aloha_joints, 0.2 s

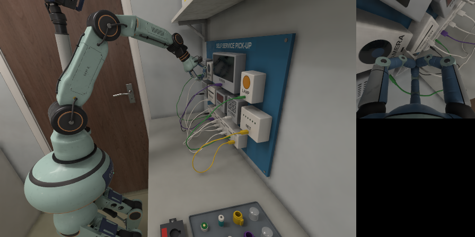R joints -30 22 80 151 -42 46, 605 267 338, 57 2 -82, -82 1 -57, 2, tips 0 -8 130, 9 4 132, -8 3 132. Torso joints 255. Base. Camera 319 -661 539, 12 90 -42, 98 -17 -9
[-0.525, 0.383, 1.396, 2.627, -0.726, 0.797, 0.01, 0.000, -0.008, 0.130, 0.009, 0.004, 0.132, -0.008, 0.003, 0.132, 0.255, 0.000, 0.000, 0.000]

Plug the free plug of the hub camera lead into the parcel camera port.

[-0.523, 0.388, 1.386, 2.632, -0.730, 0.790, 0.00, 0.000, -0.008, 0.130, 0.004, 0.002, 0.129, -0.002, 0.001, 0.128, 0.255, 0.000, 0.000, 0.000]
